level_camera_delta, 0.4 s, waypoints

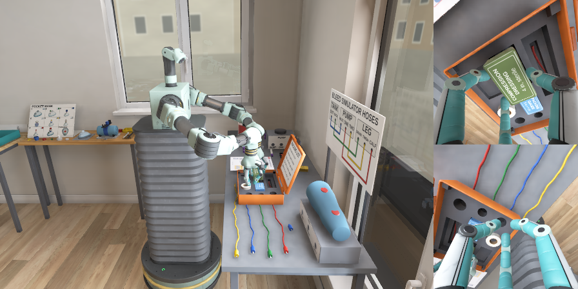R 146 689 1281, 0 100 0, -100 0 4, 21, tips 0 -18 147, 16 9 147, -16 10 147. L 196 740 1500, 0 100 0, 100 0 -4, 66, tips 0 47 147, 32 -20 146, -32 -21 146. Base. Camera 828, -1 35 93, 100 3 0

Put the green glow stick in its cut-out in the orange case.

R500500500500500500501t500500500i500500500m500499500 L503510500500500500485t500489499i499505500m502508499 B500500500
